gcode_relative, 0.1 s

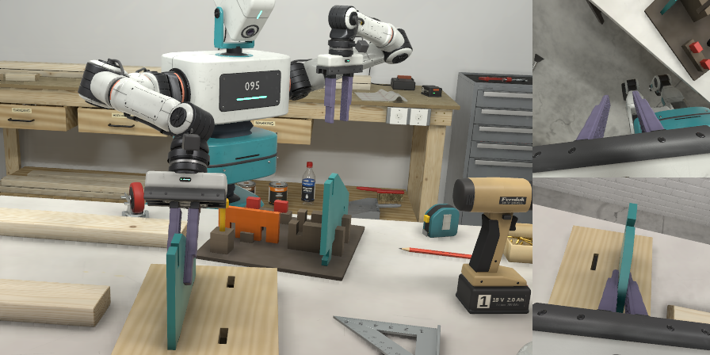R 662 -556 116, 43 -37 -83, -65 -76 0, 12. L 273 194 229, 0 0 -100, 0 -100 0, 46. Base. Camera 1453 -1070 553, -73 63 -28, 65 76 3

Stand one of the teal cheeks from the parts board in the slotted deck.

T1 G91 G1 X1.8 Y-1.4 Z0.0 A0.0 B0.0 C0.0 S0.4
